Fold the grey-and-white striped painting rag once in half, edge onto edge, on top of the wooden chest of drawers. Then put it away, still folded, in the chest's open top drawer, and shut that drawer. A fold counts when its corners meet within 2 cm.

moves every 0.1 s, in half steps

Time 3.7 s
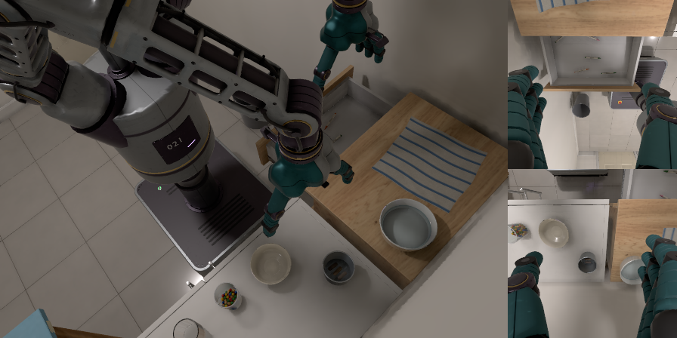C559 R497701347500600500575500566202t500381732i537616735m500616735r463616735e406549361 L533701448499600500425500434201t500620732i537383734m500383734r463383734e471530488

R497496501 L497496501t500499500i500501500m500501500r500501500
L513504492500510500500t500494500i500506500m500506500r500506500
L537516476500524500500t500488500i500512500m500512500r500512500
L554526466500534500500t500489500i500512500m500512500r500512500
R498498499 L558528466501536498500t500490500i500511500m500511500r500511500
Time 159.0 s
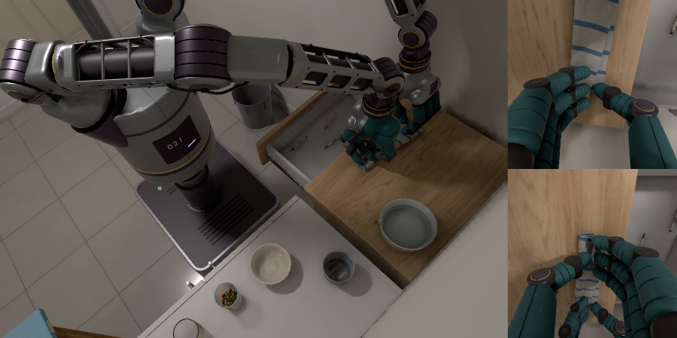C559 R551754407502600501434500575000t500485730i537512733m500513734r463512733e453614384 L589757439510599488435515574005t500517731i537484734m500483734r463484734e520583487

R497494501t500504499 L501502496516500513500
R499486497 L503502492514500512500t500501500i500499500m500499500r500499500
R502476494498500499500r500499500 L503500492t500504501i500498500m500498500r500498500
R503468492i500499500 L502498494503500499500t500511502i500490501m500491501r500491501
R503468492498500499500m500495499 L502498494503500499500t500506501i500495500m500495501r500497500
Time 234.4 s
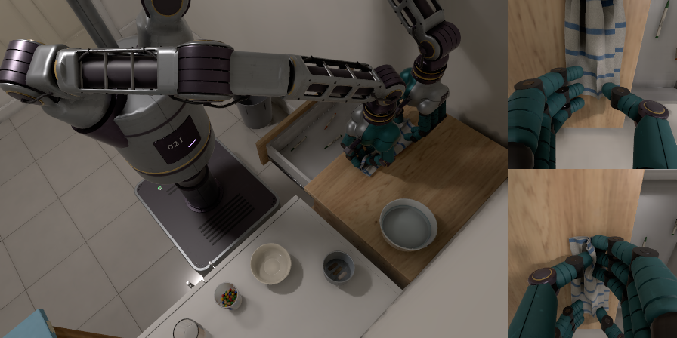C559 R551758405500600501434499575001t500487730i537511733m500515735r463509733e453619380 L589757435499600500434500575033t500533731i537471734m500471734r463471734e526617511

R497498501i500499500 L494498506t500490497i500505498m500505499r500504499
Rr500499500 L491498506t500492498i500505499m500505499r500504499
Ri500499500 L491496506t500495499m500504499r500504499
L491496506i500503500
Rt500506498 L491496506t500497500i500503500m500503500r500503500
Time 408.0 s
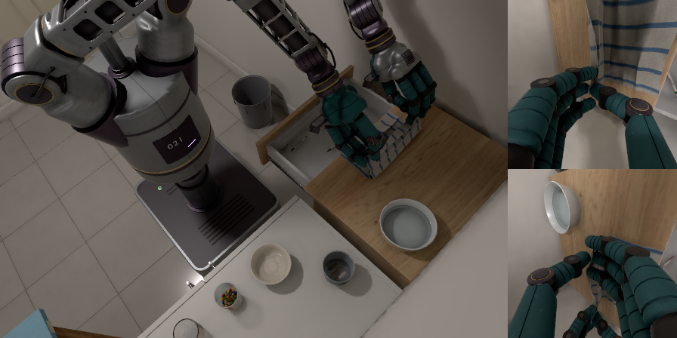C559 R547740399546573449452569555000t500481732i537499732m500509736r463498732e445583429 L589740435545573448452568555000t500509730i537496732m500482737r463496732e500610554

R469520532493500496500 L472522535494500494500
R470522531495500497500 L472524535496500495500
R471524529497500498500 L472524532495500497500
R471524526 L472526527
R471528526 L475528527
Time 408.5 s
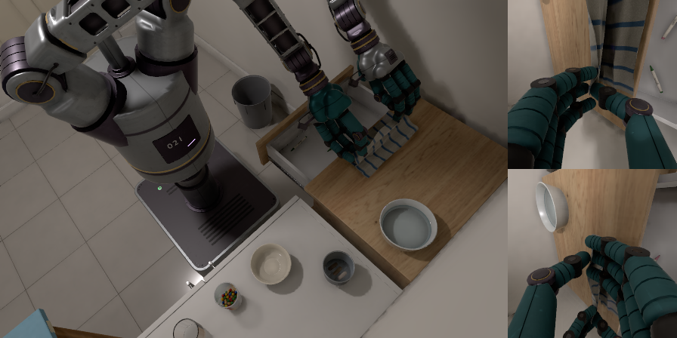C559 R541746406548570447454572552000t500481732i537499732m500509736r463498732e445588440 L583746443547570446455572553000t500509730i537496732m500482737r463496732e489624567

R474528526 L477528528
R477526521 L479526525e478534519
R481524518 L482526520e483534515
R484520513 L486522515e494520506
R491508511 L491512511
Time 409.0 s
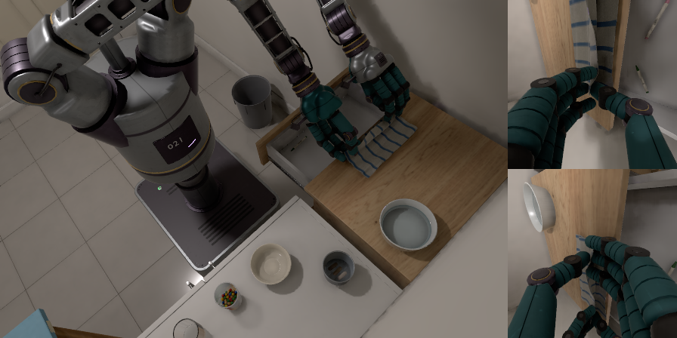C559 R536754413549569447454572552000t500481732i537499732m500509736r463498732e445593445 L578754449547569445455572552000t500509730i537496732m500482737r463496732e484631572

R489510505 L491510506
R494500501
hold
hold
hold
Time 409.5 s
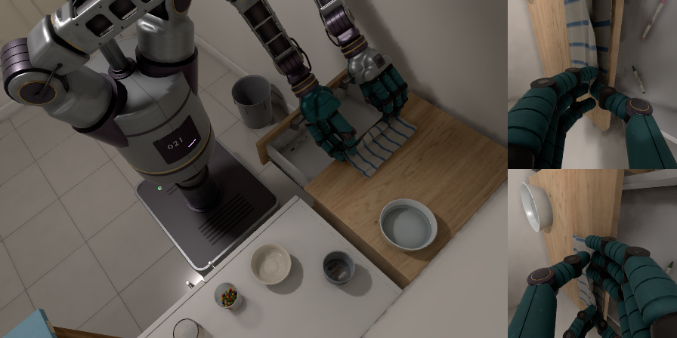C559 R535756414548569447454572552000t500481732i537499732m500509736r463498732e445594446 L577756450547569445455572552000t500509730i537496732m500482737r463496732e483633572

hold
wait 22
R494496501 L496496502
R492496504 L494496506
R491496506 L493494507
R492496504r500501500 L494494506
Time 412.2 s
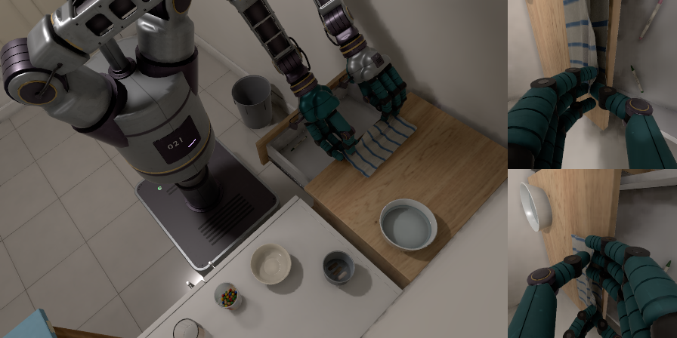C559 R534756415548570447454572552000t500481732i537499732m500509736r463498732e445594446 L576756451547569445455572553000t500509730i537496732m500482737r463496732e482632573

R494494501t500509496i500505501m500495497r500505501 Lt500497498i500496501m500510496r500496501
R498494499t500507498i500509502m500499498r500509502 L500494500t500502500i500494502m500508497r500494502
R501490496t500498500i500518503m500509499r500518503 L502490497t500512502i500486503m500500498r500486502
R502488494t500502500i500511502m500504499r500511502 L503486495t500507502i500493502m500505498r500493502
R502486494t500495500i500512501m500509499r500513501 L502484494t500512502i500488502m500498499r500491501
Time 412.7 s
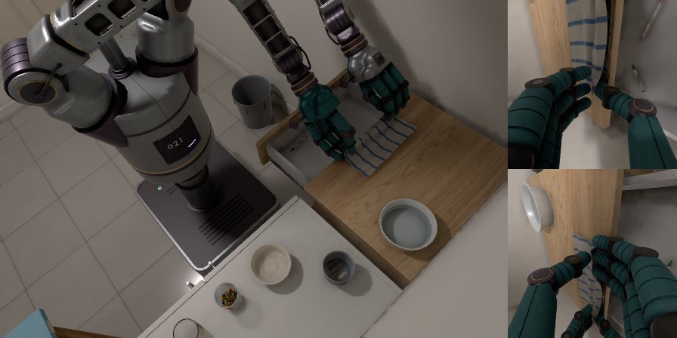C559 R534755414548570447454572552004t500482732i537513734m500514735r463513735e445593446 L577755451547569445455572553003t500516731i537485734m500484735r463486734e483631573

R501486496t500499500i500504500m500503500r500504500 L500484493t500504500i500497500m500499499r500497500
R497486501t500493500i500508500m500507500r500507500 L496486499t500508500i500493500m500492500r500493500
R493488507t500497500i500502500m500501500r500502500 L491490506t500501500i500499500m500497500r500498500
R485490516t500492500i500507500m500506500r500507500 L486492515t500506500i500494500m500493500r500493500
R480494520t500498500i500502500m500502500r500502500 L481494518t500503500i500498500m500498500r500497500
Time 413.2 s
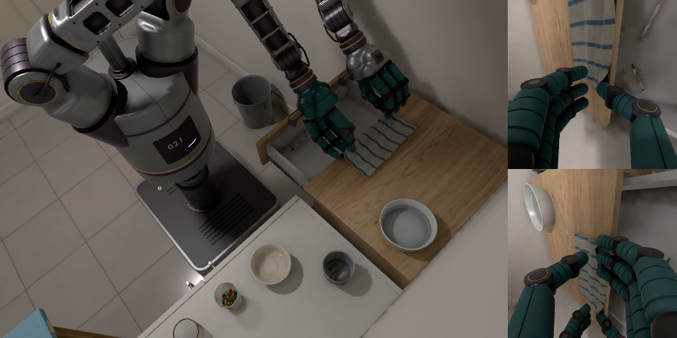C559 R533752416548570447454572552018t500476732i537521734m500521735r463522735e444590446 L575753452547570446455572553017t500524732i537478735m500478734r463478734e482628573

R480500520t500493500i500507500m500507500r500507500 L480498520t500508500i500493500m500492500r500492500
R483508518t500489500i500511500m500511500r500510500 L481506518t500512500i500489500m500489500r500489500
R491520513t500485500i500515500m500515500r500515500 L483514511t500514500i500486500m500486500r500486500
R501528510r500511500 L484520502e489534510
R508528505 L490522493e498538503
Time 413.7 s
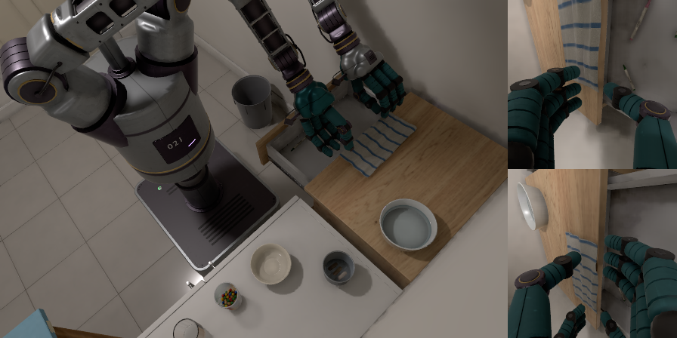C559 R531757420548570446454572552047t500461732i537537734m500537735r463537735e444594450 L571757455547569445455572553047t500539732i537464735m500464734r463463735e477632576

R512522500 L495518489
R507510497 L497510491
hold
R496494502
L496496502
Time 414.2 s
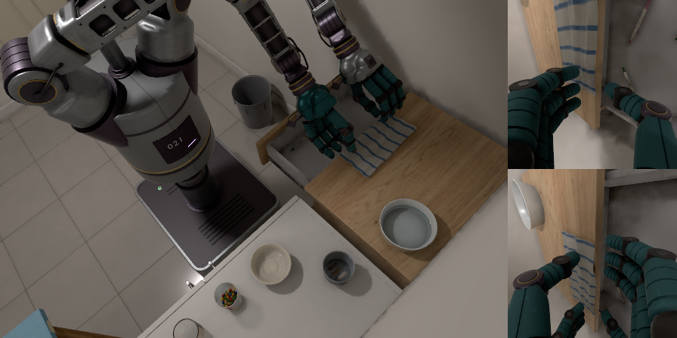C559 R532760420548570447454572552050t500460732i537538735m500538735r463537735e446598450 L571759453547569445455572553049t500540732i537463735m500463734r463462735e477636576

hold
hold
L498494499
R498494499 L499494497
hold
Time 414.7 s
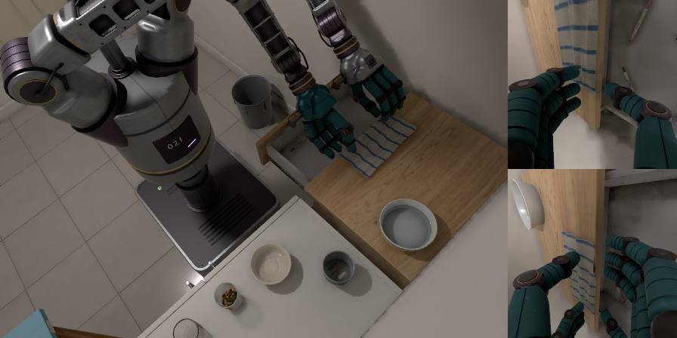C559 R533760419548570447454572552050t500460732i537538735m500538735r463537735e446598450 L571759453547569445455572553049t500540732i537463735m500463734r463462735e478636576

hold
hold
R503506492 L501506496
R507516486 L503516488
R507522486 L503522488
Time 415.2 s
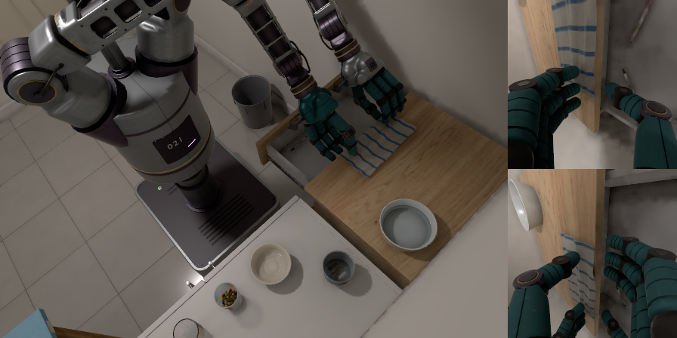C559 R534762418548570447454572552050t500460732i537538735m500538735r463537735e447600449 L572762452547569445455572553049t500540732i537463735m500463734r463462735e479638575

R504520493 L503518492
R498516499 L499512497
R497510501 L497508501
R493504503 L495504504
R491500506 L491500506
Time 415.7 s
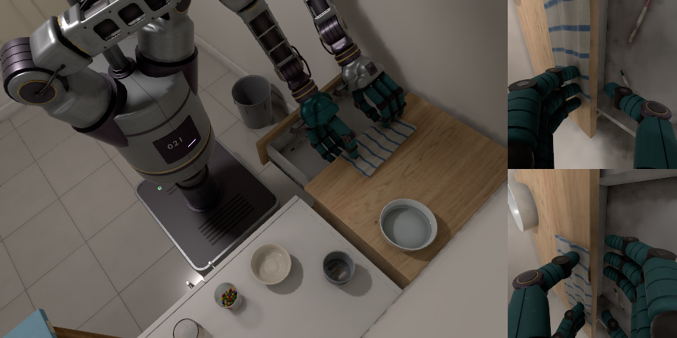C559 R534767417548569446454572552051t500458732i537538735m500538735r463537735e448604449 L572766451547569445455572552050t500540732i537461735m500462735r463462735e479642575

R486500510 L488498511
R484498513 L487498513
R485498516t500502499 L486498515
R485498516t500503499 L485498516
R484498513 L485498516i500502499e487498508
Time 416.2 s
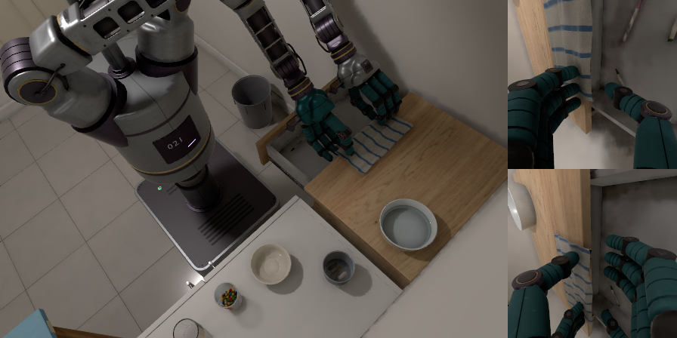C559 R531767421548569447454572552051t500458732i537538735m500538735r463537735e447603452 L569766455547569445455572552050t500540732i537461735m500461735r463462735e476642577

R485498512t500503499 L486498515m500502500e488500507
R486498510t500503499 L488498511
R490496508 L492496509
R495488504500500500500t500503500 L495486504i500502500
R498476499 L498478499
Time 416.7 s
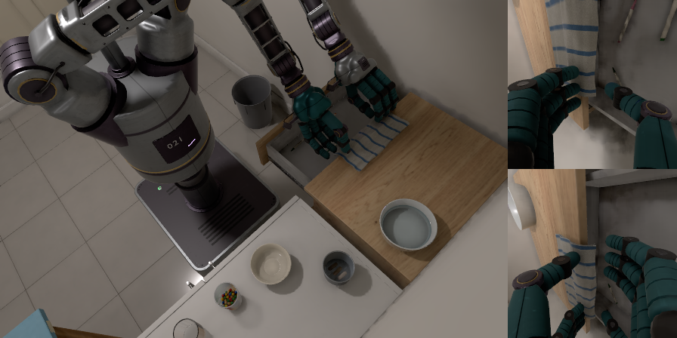C559 R529766423548569447454572552050t500460731i537538735m500538735r463537735e446602454 L567765457547569445455572552049t500540732i537462734m500462735r463462735e473641579

R507476490t500501500 L507482486i500501500
R513486480t500502500i500497500m500497500r500497500 L516490475t500497500i500502500m500503500r500503500
R518492476t500501500i500499500m500499500r500499500 L521494471t500498500i500500501m500501500r500501500
R517488478t500504499i500498499m500497499r500498499 L519490479t500495499i500502500m500503500r500503500
R509480487t500503500i500496500m500496500r500496500 L508480488t500496500i500504500m500504500r500504500
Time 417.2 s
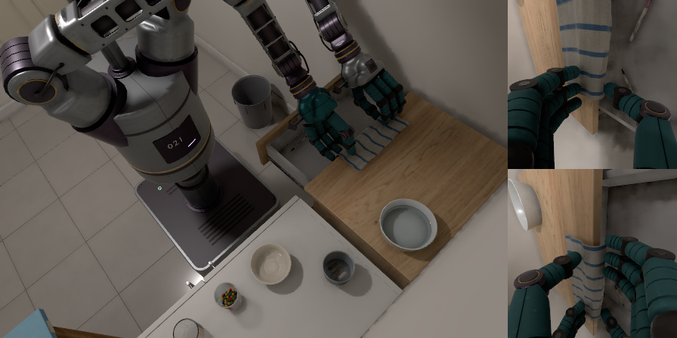C559 R533762418548570447454572552044t500463731i537536734m500536734r463535734e446600450 L572763452547570446454572553043t500537732i537464735m500465735r463464735e479639575

R498476496t500504500m500495500r500495500 L498474499t500495500i500505500m500505500r500505500
R492474504t500503501i500496501 L493474503t500496500i500505500m500505500r500505500
R493478507t500503501i500496500m500495500r500495500 L492480504t500495500i500505500m500505500r500505500e495492504
R494486506t500504500i500495500m500495500r500495500 L494486506t500496500i500505500m500504500r500505500
R493494503t500501500i500499500m500499500r500499500 L494492506t500495499i500502499m500502499r500502499
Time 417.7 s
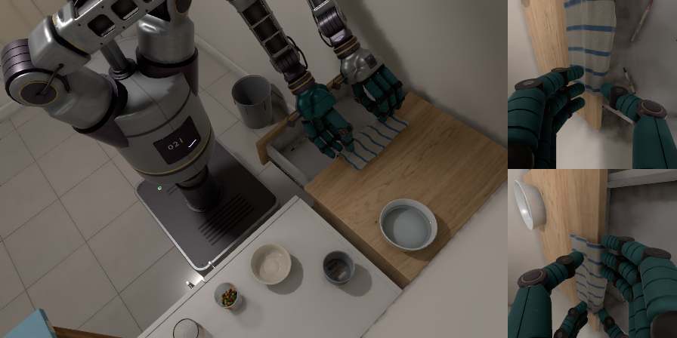C559 R532758419548570447454572552032t500468732i537529735m500529734r463528734e445596449 L571758453547570446455572553030t500531732i537472735m500472735r463472734e478635576

Rt500505498i500497499m500498499r500498499 Lt500499500i500502500m500501500r500502500
R497496501t500501500i500499500m500499500r500500501 Lt500497499m500502499
Rt500505498i500497499m500497499r500497499 Lt500493498i500504499m500504499r500504499
Rt500508498i500495499m500495499r500495499 L498496499t500499500i500501500m500500501r500501500
Rt500500501i500499501m500499501r500499500 Lt500502501m500499501
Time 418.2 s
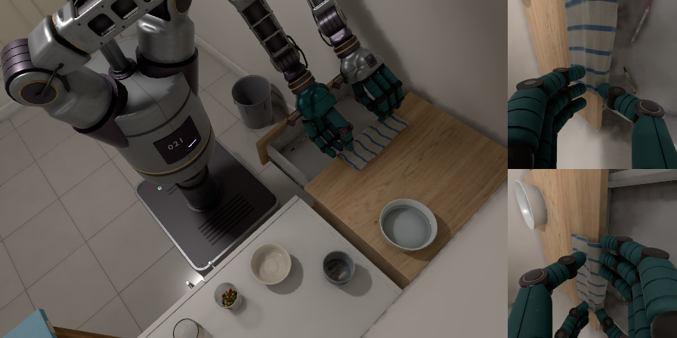C559 R532758419548569447454572552023t500474730i537526734m500525733r463525734e445596449 L571758453547569445455572553023t500526731i537474734m500474734r463474734e478635576

Rt500500501i500500501m500500501r500499500
Rt500496502m500502501r500502501 L496496499
hold
Li500499500
hold
R497496501
hold
R493496503t500494500i500506500m500505500r500506500 L493496503t500506500i500494500m500494500r500493500
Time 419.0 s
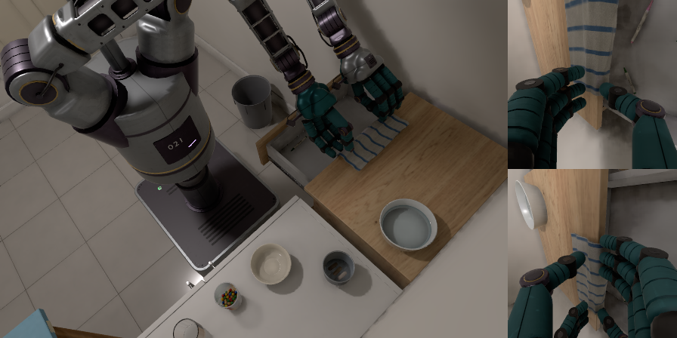C559 R532758419548569447454572552027t500471732i537527735m500527735r463526734e445596449 L571758452547569445455572553027t500529732i537473734m500473735r463474734e478635576

R489498510t500489500i500511500m500511500r500511500 L489498510t500512500i500489500m500488500r500488500
R489504510t500495500i500505500m500505500r500505500 L489502510t500505500i500495500m500495500r500495500
R497512501t500493500i500506500m500507500r500507500 L495508504t500507500i500493500m500493500r500493500
R504522493t500491500i500509500m500509500r500509500 L499516497t500509500i500491500m500491500r500491500
R504530493t500485500i500515500m500515500r500515500 L501524496t500515500i500485500m500485500r500485500
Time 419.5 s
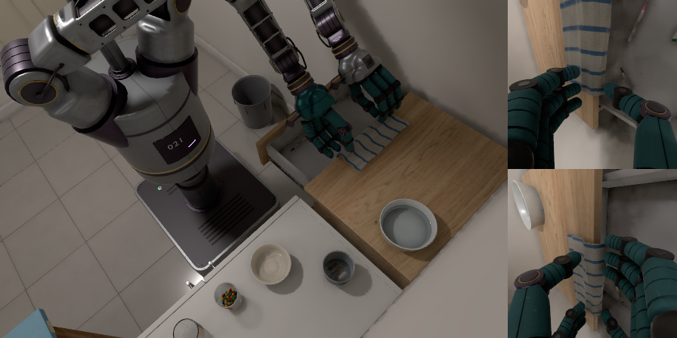C559 R532761420548569446454572552048t500461732i537537735m500537735r463537735e445599450 L570761454547569445455572553049t500540732i537462734m500462735r463462734e477637577

R501530496t500486500i500513500m500513500r500513500 L499526497t500513500i500487500r500487500
R498524499t500491500 L498524499i500492500
R498518499 L498518499m500497500r500497500
R498514499 L498514499
R499510497 L498508499
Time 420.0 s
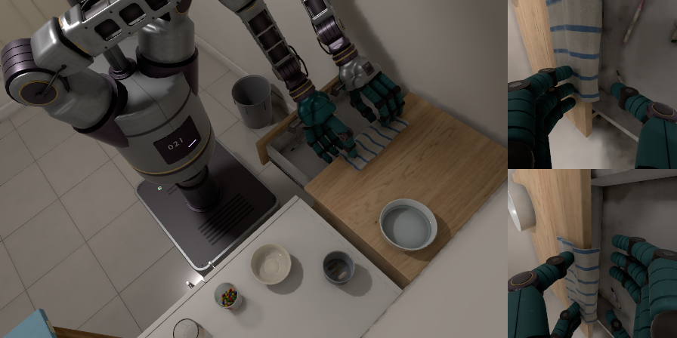C559 R532768419548569446454572552074t500448732i537550735m500550735r463550735e447605451 L570767453547569445455572553073t500552732i537450734m500450735r463450734e478644576

R501502496 L501502498
R504498493 L504498493e509508494
R509498487 L509498487
R511498483 L512498482
R512498482 L514496483i500501500
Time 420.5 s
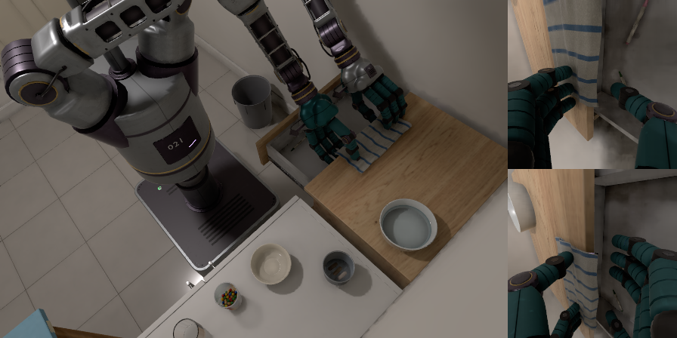C559 R535769417548569446454572552075t500446732i537550735m500550735r463550735e448606449 L573768451547569445455572552075t500553732i537449734m500449735r463450734e480646574

R513498484 L512496482
R512498486 L511496483
R509498487t500501500 L509496487
R505498489 L505496492m500501499
R502498494 L503496495
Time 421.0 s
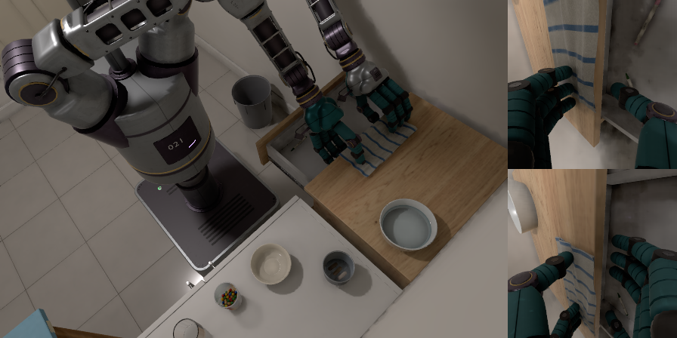C559 R538769413548569446454572552075t500446732i537550735m500550735r463550735e449607447 L576768447547569445455572553075t500553732i537449734m500449735r463450734e484646571

Rt500502500
Lm500501500
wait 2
R495498504 L493498503i500501501
R491498506 L491498506m500501501
R488498511t500502499 L488496511
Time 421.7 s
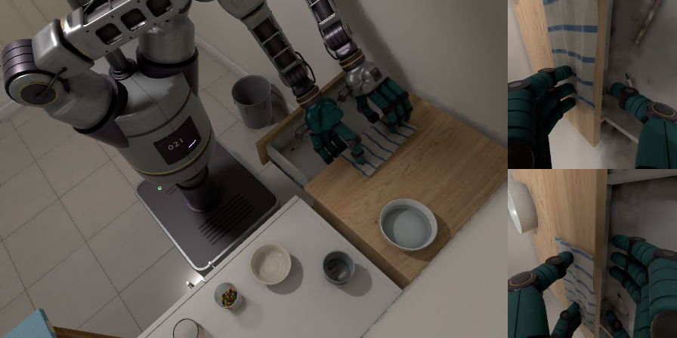C559 R538769413548569446454572552076t500446732i537550735m500550735r463550735e449607447 L576768447547569445455572552075t500553732i537449735m500449734r463450734e483646572

R486498515t500503499 L486496515
R485498516 L486498515i500503499
R486498515 L488498511e492502504
R488498511 L490498508
R490496508t500504500i500497500m500497500r500497500 L491496506t500497500i500505499m500504499r500502500
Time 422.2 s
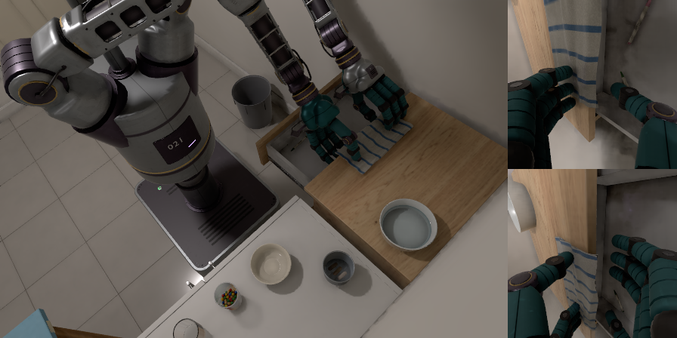C559 R535769416549569446454572552075t500447732i537550735m500550735r463550735e448606449 L573768450547569445455572552075t500553732i537450735m500449735r463450734e480646574

R492488504t500505500i500495500m500495500r500495500 L493488503t500495500i500506500m500506500r500505500
R496478502t500500501i500495500m500495500r500495500 L497478501
R497472501t500498500i500494500m500495500r500495500 L499478497t500495500i500505500m500505500r500505500
R496476499i500495500m500495500r500495500 L502480494t500495500i500505500m500505500r500505500
R497482501t500503500i500499500m500499500r500499500 L501484496t500495500r500505500
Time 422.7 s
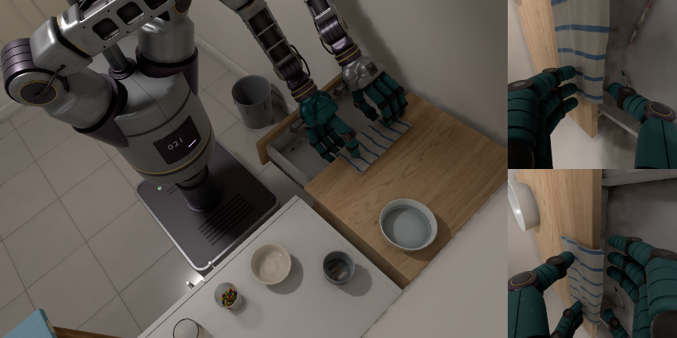C559 R534765417549569447454572552068t500448732i537544735m500544735r463544735e447602449 L572765451547569445455572553063t500548732i537456735m500455735r463455734e480642574

R497488501t500508499i500499499m500499499r500499499 L498488499t500496499i500502500m500503499r500501500
Rt500505500i500499500m500498500r500498500 Lt500498500i500501500m500501500r500501500
Rt500505500 Lr500501500
R498496499t500499500i500501500m500501500r500501500
Rt500505499i500497499m500498499r500498499 L498496499
Rt500502500i500499500m500499500r500499500
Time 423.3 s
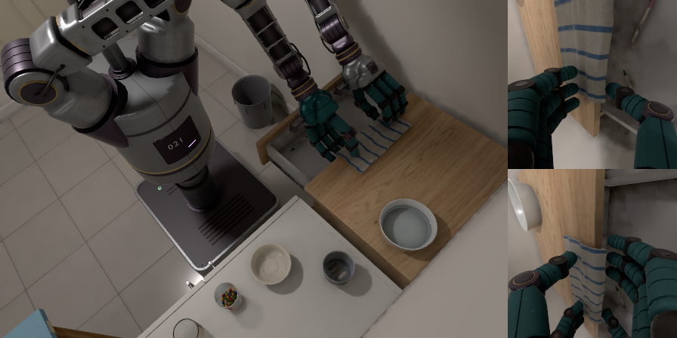C559 R534764417548569447454572552058t500455731i537541734m500541734r463541734e447601449 L573764450547569445455572553056t500543732i537459735m500459735r463459734e480641574

Rt500503500
R499498497t500501500 L498498499t500505500i500495500m500496500r500495500
R502504494t500498500i500502500m500502500r500502500 L503504495
R508506488t500495500i500505500m500505500r500505500 L508504488t500505500i500495500m500495500r500495500
R513502484i500506500m500506500r500506500 L512500482t500503500r500497500
R512494486i500503500m500503500r500503500 L510494485t500501500m500499500r500499500
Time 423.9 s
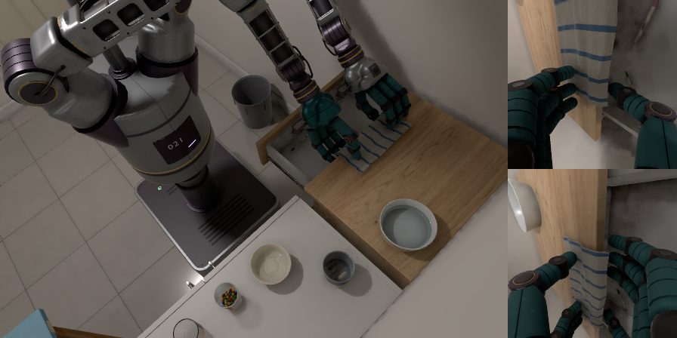C559 R536765415548569446454572552062t500453731i537544735m500544734r463544734e448603448 L574765448547569445455572553065t500548732i537454735m500454735r463454734e483642572

R503488492i500501500m500501500 L502488494
R494486501t500501500i500499500m500499500 L495486504t500499500i500501500m500501500e496502502
R489486510t500505500i500497500m500497500r500497500 L490488508t500494499i500503499m500503499r500502500e490502508
R487488513t500504500i500496500m500496500r500496500 L488490511t500496500i500504500m500504500r500505500e491498506
R488490511i500498500m500498500r500498500 L488488511t500496500i500502500m500502500r500502500e495488504
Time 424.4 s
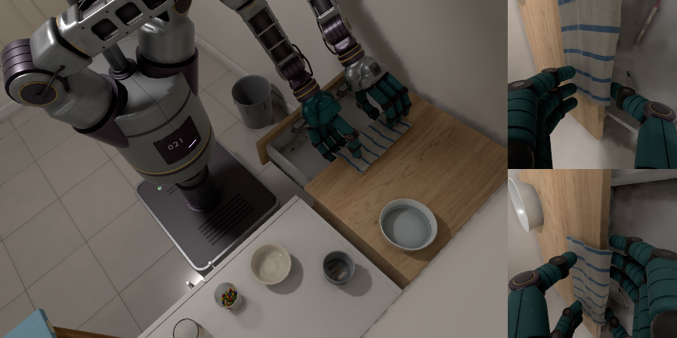C559 R535763415548570447454572552061t500454731i537543735m500543734r463544734e447601448 L574763448547570446455572553061t500545732i537456734m500456734r463455734e482641573

R489486510i500498500m500498500r500499500 L488484511t500499500m500501500r500501500e495484504
R486482510t500500501i500499500m500499500 L488482511
R488474511t500503500i500498500m500498500r500498500 L489476510t500497500i500502500m500502500r500502500
R489474510t500501500i500498500m500498500 L489476510t500498500
R491480506t500505500i500495500m500495500r500496500 L491480506t500496500i500505500m500505500r500504500
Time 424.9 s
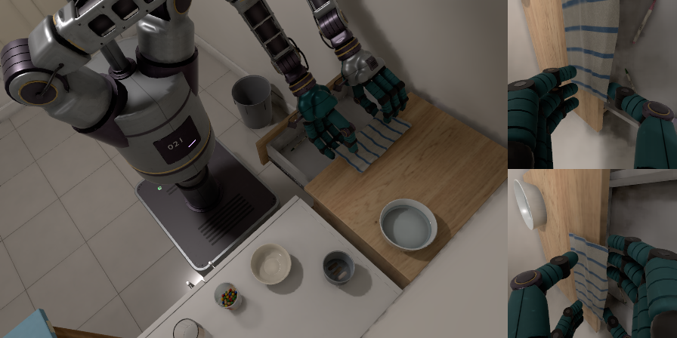C559 R533758418549569447454572552056t500456732i537541734m500541734r463542734e445596449 L572759451547569446455572553056t500543732i537458734m500458735r463458734e479636575

R495486504i500495500r500496500 L495484504t500496500i500505500m500505500r500504500
R496490502t500504500i500495500m500495500r500496500 L496490502t500496500m500505500r500504500
Rt500504500r500496500 Lt500497500i500504500m500504500r500504500
Ri500499500m500499500r500499500 Lt500499500i500501500m500501500r500500501
Rt500501500i500499500m500499500r500499500 Lt500495499i500502500m500502500r500502500
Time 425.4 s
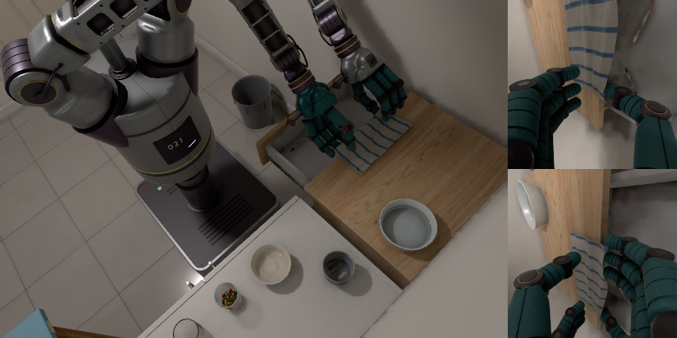C559 R532757419548569447454572552045t500462732i537535734m500535734r463536734e444595449 L571757452547569445455572553046t500538731i537464734m500464734r463462735e479634576

Rt500502500i500498500m500498500r500499500 Lt500500501i500500501m500501500r500501500
R498500499i500499500m500499500 L497500501t500501500i500500501m500501500r500501500
R498510499t500501500i500501500m500501500 L498508499i500499500m500499500
R499516497t500496500i500505500m500505500r500503500 L499514497t500505500i500497499m500496500r500497500
R501518496t500494500i500506500m500506500r500504500 L501518496m500495500
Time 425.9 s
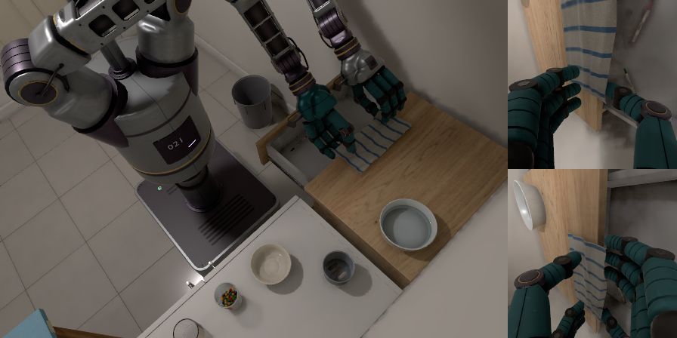C559 R533759419548569446454572552045t500463732i537536734m500536734r463536734e445597449 L572759452547569445455572553047t500539732i537463735m500464734r463463735e479636575

R503514492t500494500i500505500m500505500r500505500 L504514493t500504500i500496500m500495500r500496500
R508508488 L508508488
R509502489 L505500489
L502496494t500501500
Le499506502
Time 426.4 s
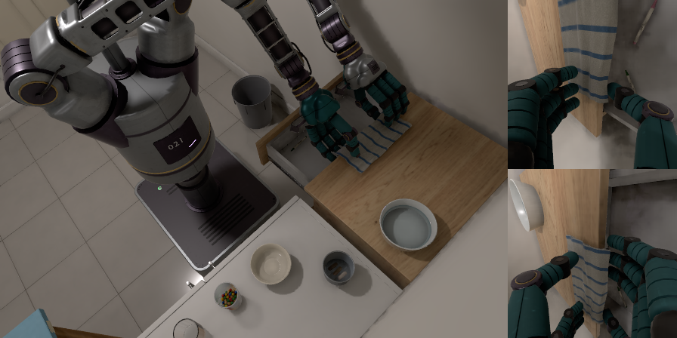C559 R535762416548569446454572552055t500457732i537540734m500541734r463541734e447600448 L574762450547569445455572553055t500543732i537460734m500459735r463459735e481639574

L497496501
hold
hold
R497496501
Rt500497500i500503500m500503500r500503500 Lt500503500i500497500m500498500r500498500
R499504497t500495500i500505500m500505500r500505500 L499504497t500505500i500495500m500496500r500496500
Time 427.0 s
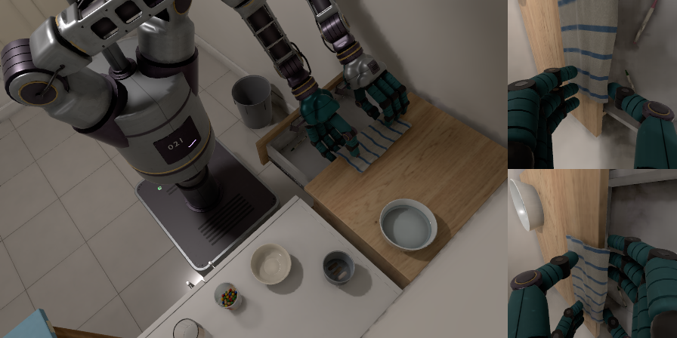C559 R535762416548569447454572552058t500456732i537542734m500542734r463542734e447600448 L574762450547569445455572553058t500544732i537458735m500458735r463458735e481640574

R503512495t500498500i500502500m500502500r500502500 L503510492t500502500i500498500m500498500r500498500
R508510488t500496500i500504500m500503500r500503500 L509508487t500504500i500496500m500496500r500496500
R510500485t500499500i500501500m500501500r500501500 L513500484t500501500i500499500m500499500r500498500
R508492488 L508492488m500499500
R501488496 L499488497r500501500
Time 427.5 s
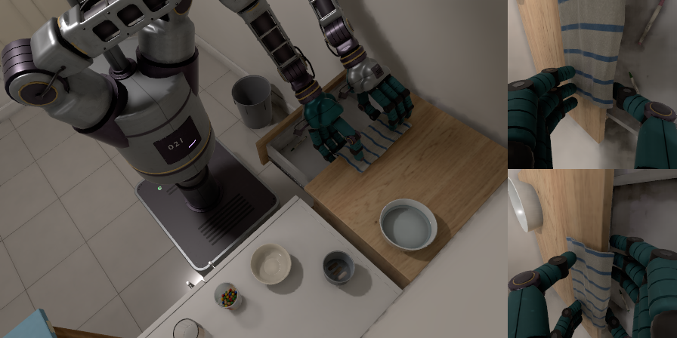C559 R537764414548569447454572552064t500452732i537545735m500545735r463545734e448602447 L576764447547570445455572553064t500548732i537455735m500455735r463455735e484642572

R492488504t500501500i500499500m500499500r500499500 L492488504i500501500m500501500
R489490510t500502500i500498500m500498500r500498500 L490490508t500498500i500502500m500502500r500503500
R489492510i500499500m500499500r500499500 L491490511t500497500r500502500
R490492508i500498500m500499500r500499500 L492490509t500499500r500502500
R490488508t500501500i500499500 L491488506t500499500i500501500m500501500
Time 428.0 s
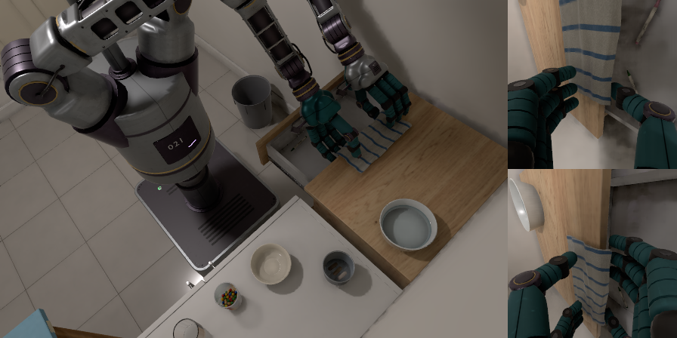C559 R535762416548569447454572552061t500454732i537544735m500544735r463544734e447600448 L574762449547569445455572553061t500546732i537457735m500457735r463457735e482640573

R491484506t500505499i500497500m500497500r500497500 L491484506t500495499i500503499m500503499r500504499
R491478506t500504500i500496500m500496500r500496500 L491478506t500496500i500504500m500504500r500505500
R494476506t500504500i500495500m500495500r500496500 L492476504t500495500i500505500m500505500r500505500
R494476506t500504500i500495500m500495500r500496500 L493478503t500496500r500504500
R493480503t500504500i500495500m500495500r500496500 L495480504t500496500i500505500m500505500r500504500
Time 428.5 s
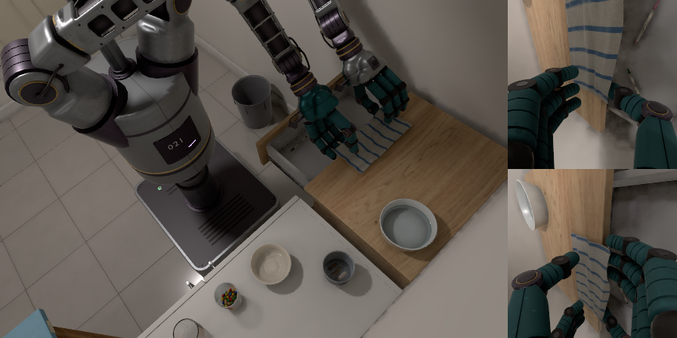C559 R534758417548570447454572552052t500459731i537538734m500539734r463539734e445596448 L573758450547569446455572553051t500541732i537461734m500461734r463462735e481635574

R496486502t500504500m500496500r500496500 L496484502t500499500i500501500m500501500r500501500
R497492501t500502500i500499500m500499500r500499500 Lt500495499i500503500m500503500r500503500
Rt500506499i500497500m500497500r500498500 Lt500500501i500500501m500500501r500501500
Rt500500501i500499500m500499500r500501500 Lt500495499i500503499m500503499r500503499
Rt500504499i500497499m500497499r500498499 Lt500500501i500501500m500501500r500499500
Rt500499500i500501500m500501500r500499500 L497496501r500499500
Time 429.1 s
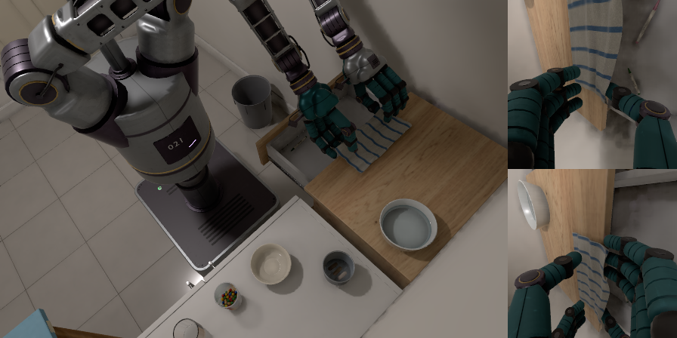C559 R534757417548570447454572552042t500463731i537534734m500534734r463536734e445595448 L573757450547569445455572553043t500537731i537465734m500465734r463466734e481633574

Rt500499500 Lr500499501
Rt500498501
hold
Rt500501500i500498500m500498500r500498500 Lt500497500i500503500m500503500r500503500
R496498502t500508500i500492500m500492500r500493500 L495498504t500494500i500508500m500508500r500506500
R492502504t500512500i500489500m500489500r500489500 L491500506t500492500i500512500m500512500r500508500e494512506
R490502508t500512500i500489500m500489500r500489500 L491502506t500488500i500512500m500512500r500512500e490514508
